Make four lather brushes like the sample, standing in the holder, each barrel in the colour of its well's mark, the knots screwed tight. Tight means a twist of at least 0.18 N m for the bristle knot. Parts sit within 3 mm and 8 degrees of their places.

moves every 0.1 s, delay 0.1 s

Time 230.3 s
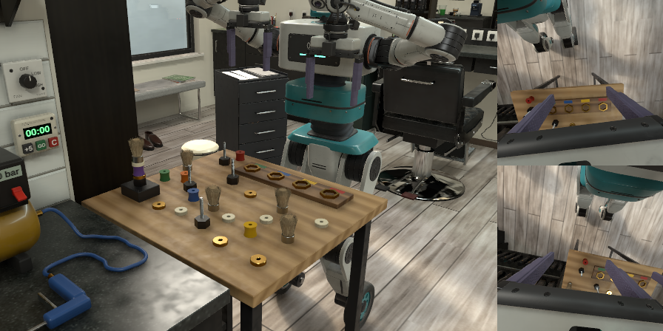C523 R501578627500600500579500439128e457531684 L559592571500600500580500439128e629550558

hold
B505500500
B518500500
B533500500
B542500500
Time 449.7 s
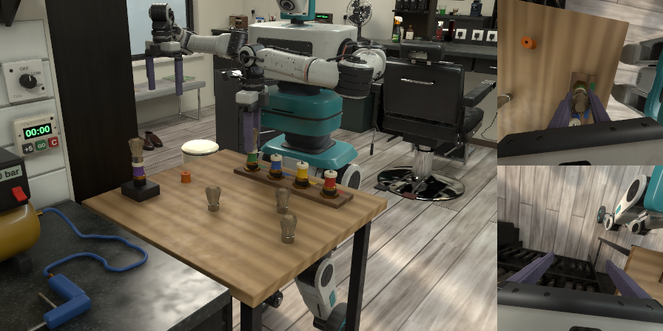C523 R427605656500600500579500439128e437570722 L503627569500600501540499592038e563566523

hold
hold
L500500500500496500500
L501500500500488500500
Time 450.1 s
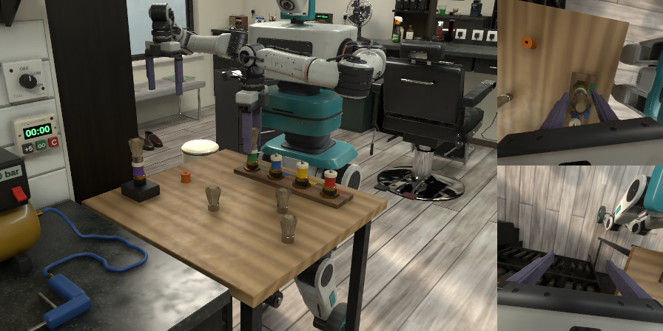C523 R426605656500600500579500439128e437570722 L503627569500600501539499592054e563566523

L501500500500475500500
L501500500500460500500e501495500
L500500500500450500500
L500500500500447500500
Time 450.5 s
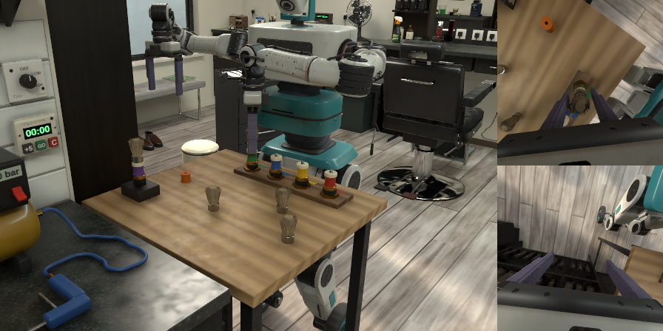C523 R427605656500600500579500439128e437571722 L504627569500600500493500600054e563566523

L500500500500447500500
L500500500500447500500
L500499501500447500500e500495500
L500499501500447500500e499493501
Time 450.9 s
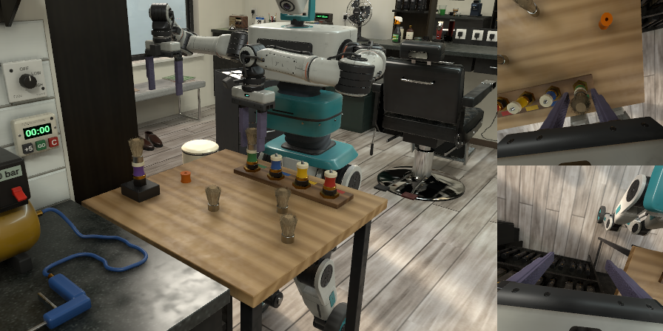C523 R426605656500600500579500439128e437571722 L503627569500600500423499563054e563565523

L500500500500447500500
L500500500500447500500
L499499500500447500500
L500500501500447500500
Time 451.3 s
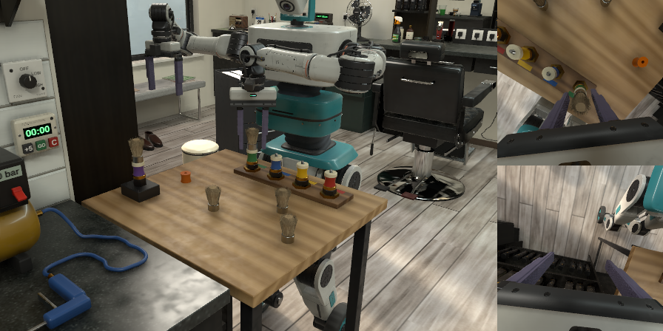C523 R426605656500600500579500439128e437571722 L503627569499600500401499488054e563563523

L500501500500447500500e500495500
L500500500500447500500e501493500
L500500500500447500500e501495500
L500500499501447499500e501497500
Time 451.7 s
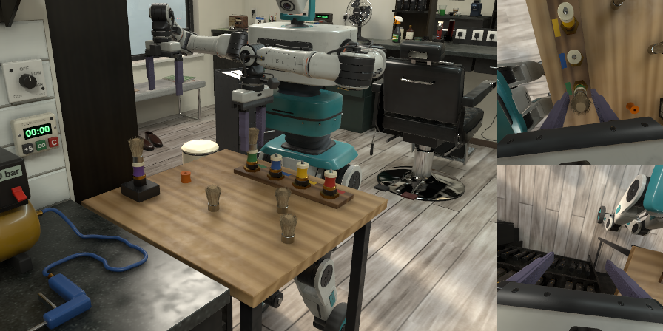C523 R427605656500600500579500439128e437571722 L503627569499600499441499420054e563561523

L500499499501447500500
L501500500500447500500
L501501500500447500500
L500501501500447500500
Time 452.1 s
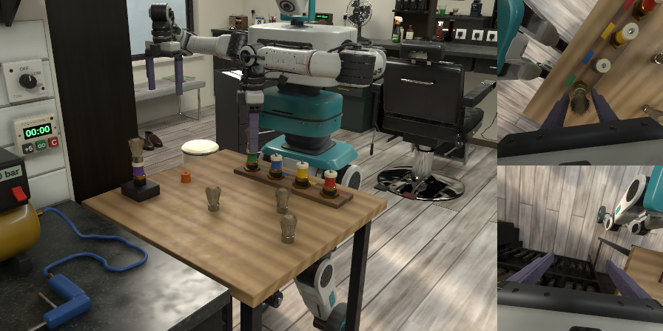C523 R427605656500600500579500439128e437571722 L503627568500600500507500400054e563560523

L500500500500447500500e499494501
L500500500500447500500e500493501
L500500500500446500500e501494500
L500500500501447500500e501496500
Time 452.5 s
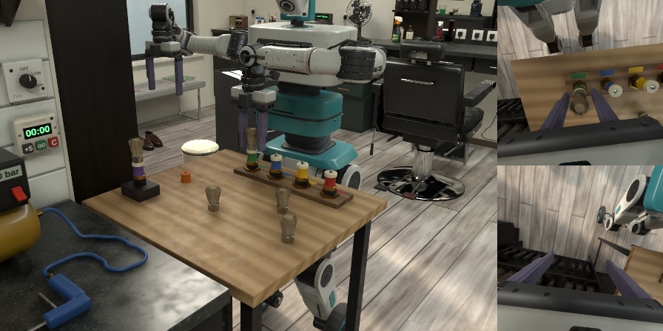C523 R427605656500600500579500439128e437571722 L504627568500600499584499445054e563558523

L500500500500447500500e501495500
L500501500500447500500e500496501
L500500501500453500500e500496501
L500499500500464500500
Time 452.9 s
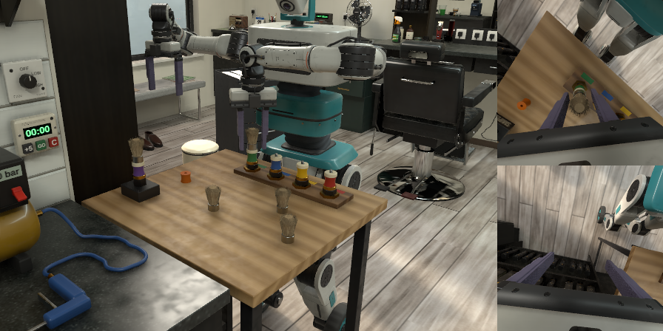C523 R426605656500600500579500439128e437571722 L504627569501600500598499522054e563556524

L500500500500477500500
hold
hold
hold
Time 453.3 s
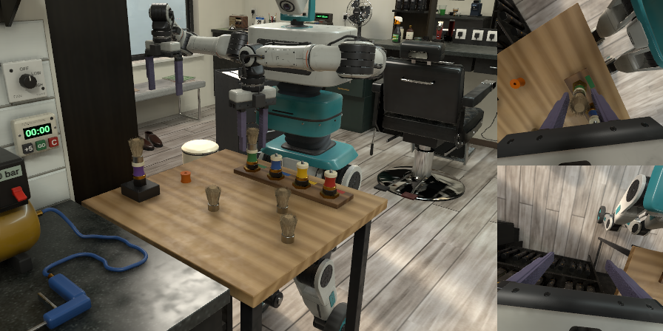C523 R426605656500600500579500439128e437571722 L504627569501600500588499548054e563555524

L500500500500500500496
hold
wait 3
L500500500500500500496
hold
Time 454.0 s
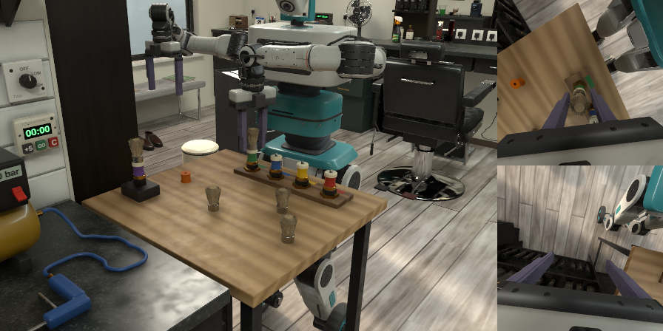C523 R426605656500600500579500439128e437571722 L504627569501600500588499548050e563555524

L500500500500500500496
hold
L500500500500500500496
hold
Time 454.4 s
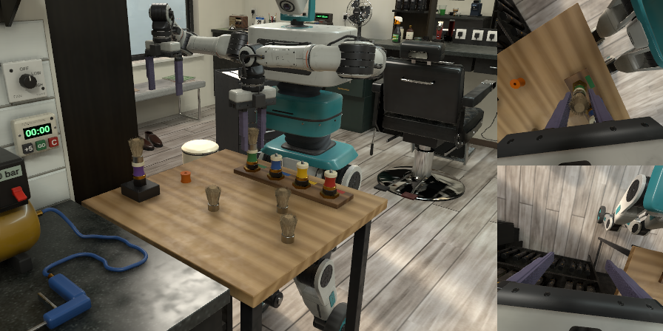C523 R426605656500600500579500439128e437571722 L504627569501600500588499548042e563555524

L500500500500500500496
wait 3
L500500500500500500496
hold
hold
L500500500500508500500
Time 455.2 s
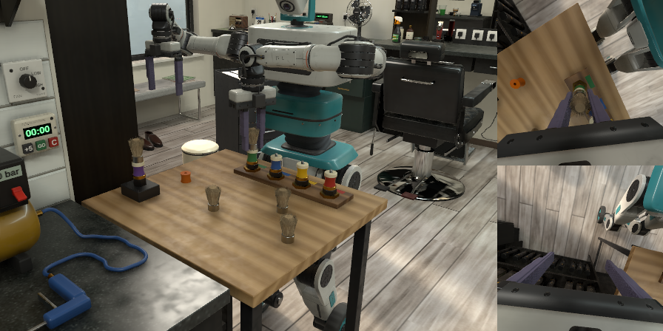C523 R426605656500600500579500439128e437571722 L504627569501600500588499548037e563555524

L501500500500518500500
L501500500500526500500
L501501500500532500500
L500501501500535500500
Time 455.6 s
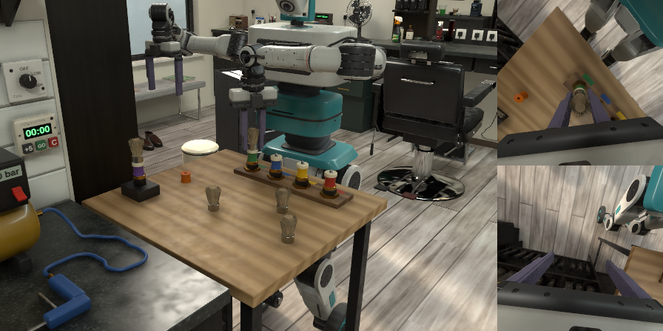C523 R426605656500600500579500439128e437571722 L504627569500600500598500520037e563556524

L500501501500535500500e500501500
L500501500500535500500e500501500
L500501500500535500500e500503499
L500501500501535500500e501503499
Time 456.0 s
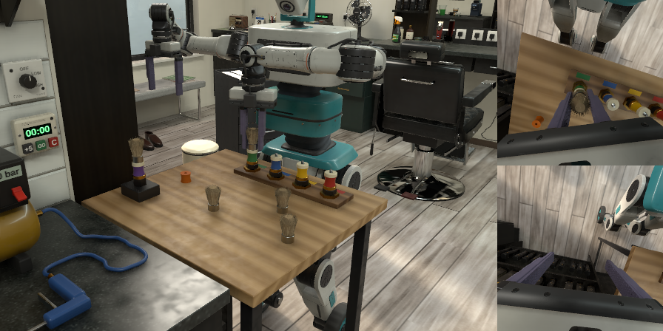C523 R426605656500600500579500439128e437571722 L504627569500600499594499466037e563557524

L500501500501536500500
L499501500500536500500
L499501501500535500500
L499501501500535500500
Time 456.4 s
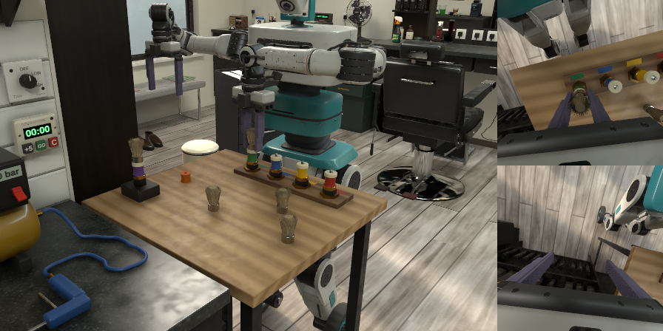C523 R427605656500600500579500439128e437571722 L504627568500600499563499422037e563559523

L500501500500534500500
L500501500500528500500
L500501500501521500500
L500501500501512500500
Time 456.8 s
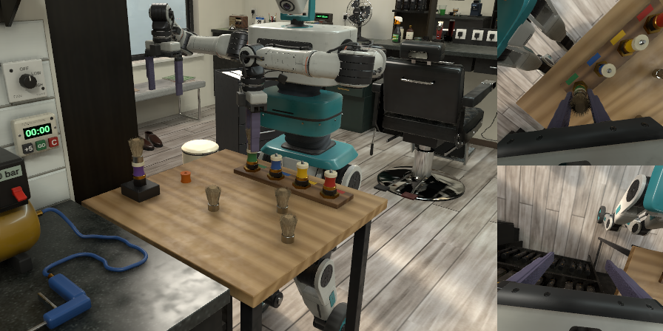C523 R426605656500600500579500439128e437571722 L503627568500600499522499402037e563560523

hold
hold
L501501500500509500500
L501501500500519500500e501498500
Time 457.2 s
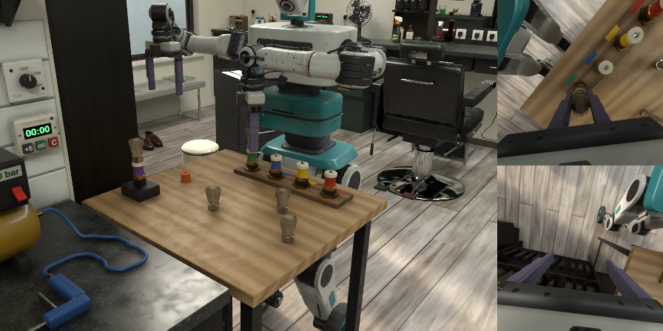C523 R426605656500600500579500439128e437571722 L503627568500600500515500401037e563561523

L500501500500528500500
L499501501500535500500
L499501501500538500500
L500501501500539500500
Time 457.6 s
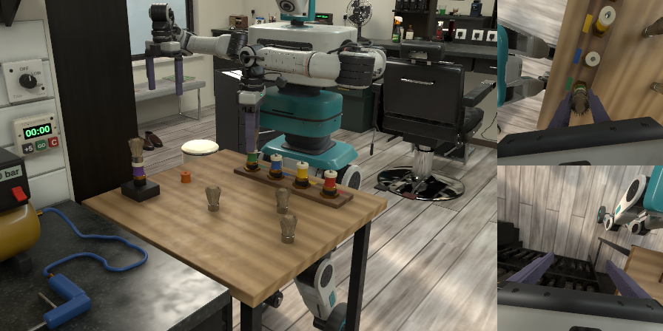C523 R427605656500600500579500439128e437571722 L503627568500600499468499405037e563561523

L501501500500539500500
L501501500500538499500e500499500
L500501500500532499500
L500500500500523500500
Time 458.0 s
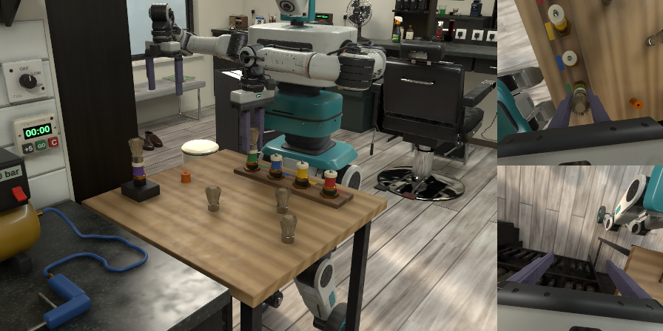C523 R427605656500600500579500439128e437571722 L503628568500600500421499438037e563562523

L500500500500513500500
hold
hold
L500500500500509500500
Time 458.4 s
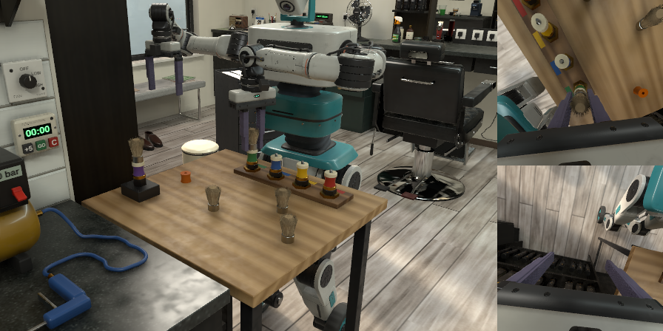C523 R426605656500600500579500439128e437571722 L503628569500600500413500451037e563562523

L500500500500515500500
L500500500500511500500
hold
hold
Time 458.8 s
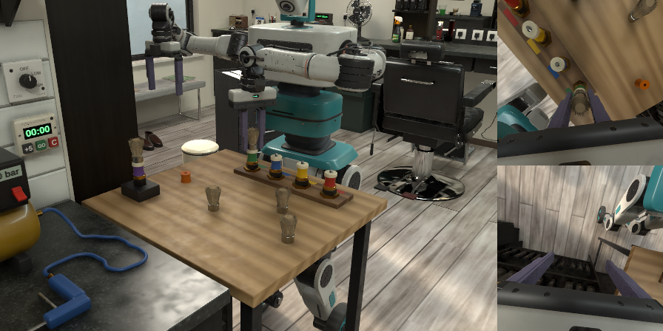C523 R426605656500600500579500439128e437571722 L503628569500600500407500463038e563563523

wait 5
L500500500500501500505
hold
hold
L500500500500502500500
L500500500500506500500
L500500500500512500500
L500500500500515500500
L500500500500514500500
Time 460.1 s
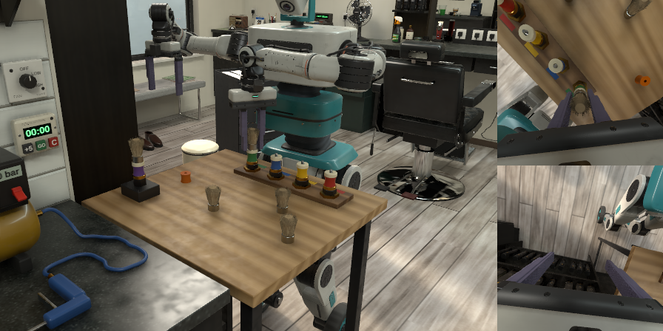C523 R426605656500600500579500439128e437571722 L503628569500600500404500472038e563563523

L500500500500509500500
hold
hold
L500500500500500500524
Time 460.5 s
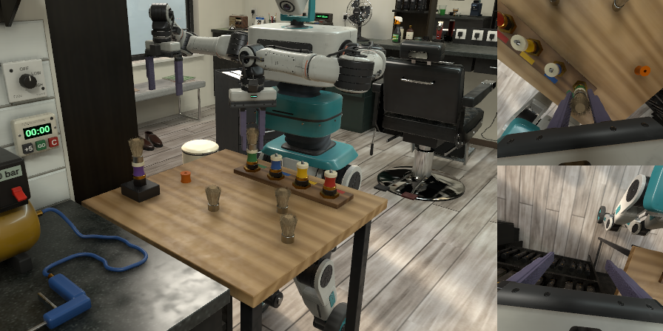C523 R426605656500600500579500439128e437571722 L503628569500600500401500484038e563563523

hold
hold
L500500500500501500500
hold
hold
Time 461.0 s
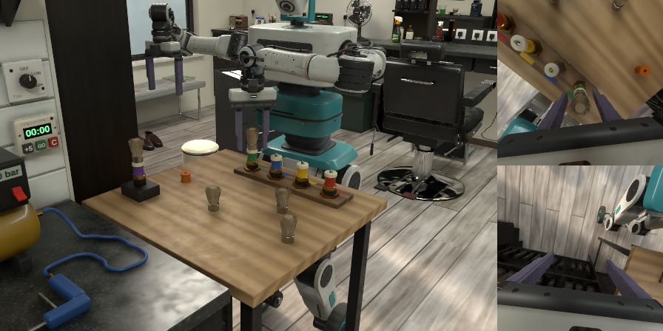C523 R426605656500600500579500439128e437571722 L503628569500600500401500485062e563563523

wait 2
L501497500500498500500
L501493500500495500500
L500487501500492500500
L499483501500488500500
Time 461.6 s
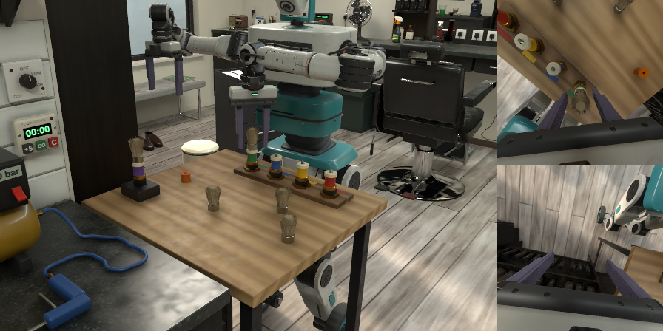C523 R426605656500600500579500439128e437571722 L503626569500600500402500481062e563563523

L499479500500485500500
L499476500500484500500
L499475500500483500500
L499477500500483500500e500482503
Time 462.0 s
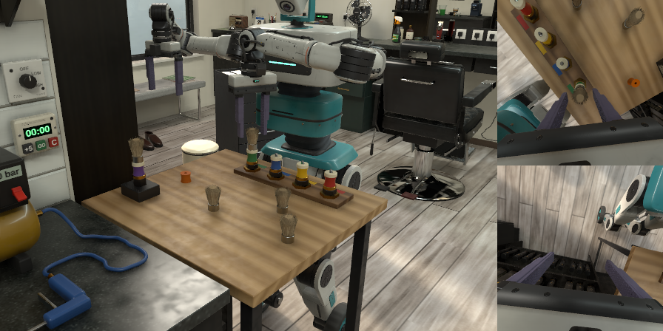C523 R427605656500600500579500439128e437571722 L503616569499600500409499458062e563558524

L499481497500483500500
L498486492500483500500
L494493484500483500500
L491499478500483500500
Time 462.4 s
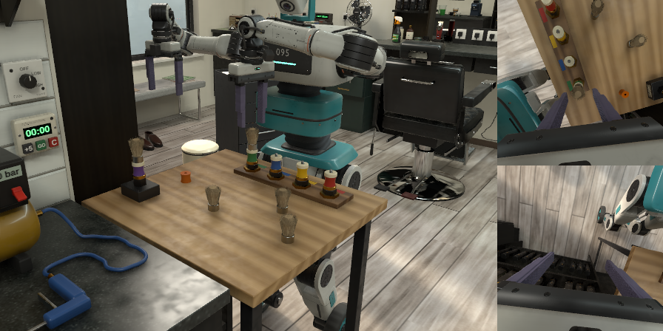C523 R427605656500600500579500439128e437571722 L502608566499600499424499435062e564552524

L490502474500482500500
L489503473500482500500
L488504473500483500500
L488505473500483500500
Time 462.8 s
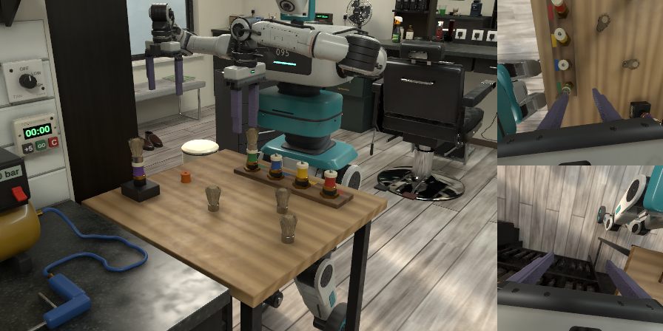C523 R427605656500600500579500439128e437571722 L498609556500600500441500419062e565552524

L488504473500483500500
L488503473499483500500e498498501
L488502473499483500500
L488502473499483501500
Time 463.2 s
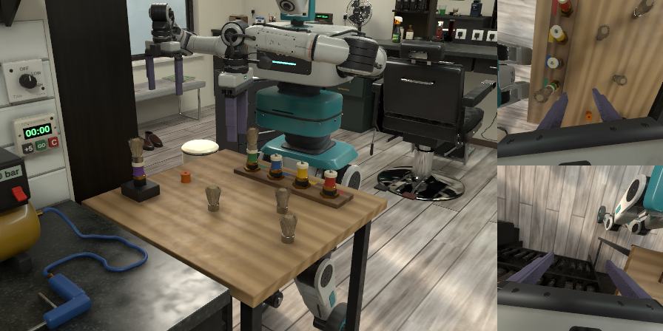C523 R426605656500600500579500439128e437571722 L492610543500600500467500405062e564553524

L489504473500483501500
L488505473500483500500
L488504473499483500500
L488503474499483500500
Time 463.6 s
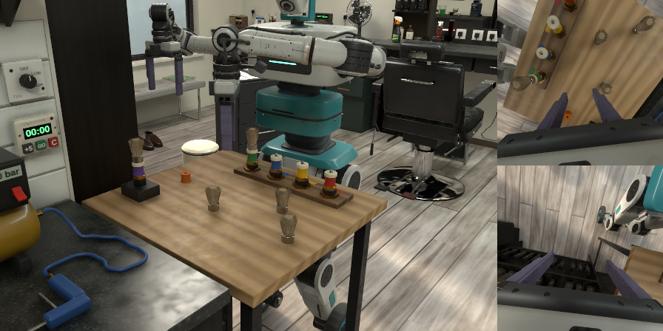C523 R427605656500600500579500439128e437571722 L487612531500600500493500400062e561554525

L488503474499483501500
L489504473499483501500
L490506474500483500500e489500506
L491509476500483500500
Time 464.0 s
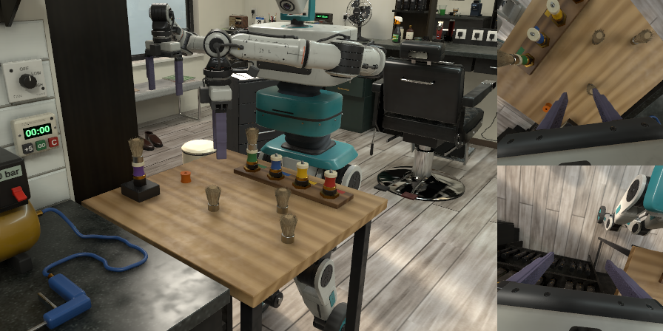C523 R427605656500600500579500439128e437571722 L482614519500600500520500402062e557555527

L492513480499483500500
L494519484499483500500
L496525489499483501500
L497530494499482501500
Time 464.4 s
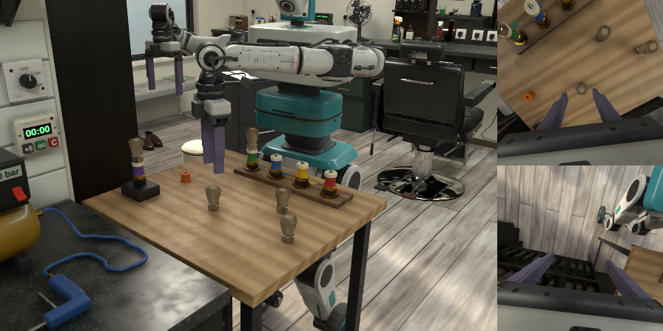C523 R426605656500600500579500439128e437571722 L479621511501600500545500411062e551558529

L499535498500482500500
L500537500500483500500
L500534500499485500500e502514499
L500529500500488500500e501511499
